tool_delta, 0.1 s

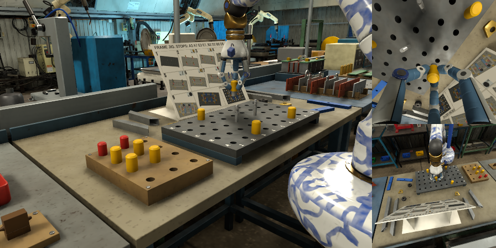R 158 169 981, 0 100 -1, -70 1 72, 17, tips 0 -18 146, 14 8 146, -13 8 146. Base. Camera 298, -1 29 96, 100 2 0

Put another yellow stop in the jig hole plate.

R464511501499499500485t500522488i476486484m525484483
